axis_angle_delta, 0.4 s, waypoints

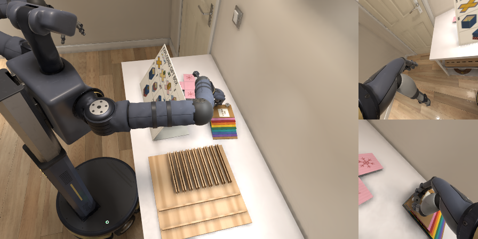R 652 -328 59, 1 0 -100, 92 -40 1, 17, tips 15 29 124, 24 59 125, 6 62 125, -10 43 56, -22 41 51. L 317 374 282, 0 0 -100, -100 0 0, 96, tips 15 12 123, 21 -106 124, 4 -106 125, -13 -107 122, -28 -104 102. Base. Camera -168 -729 1002, 50 38 -78, 66 -75 6

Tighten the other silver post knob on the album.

right position: -0.1 0.0 0.0; rotation: 0.00 0.03 -1.00 17.8; gripper: 0.2; thumb: 0.2 1.2 -0.3; index: -0.1 -0.6 -0.2; middle: 0.0 -0.6 -0.2; ring: 0.0 -0.1 0.0; little: 0.0 0.0 0.0
left position: 0.0 0.0 0.0
base: 0.0 0.0 0.0
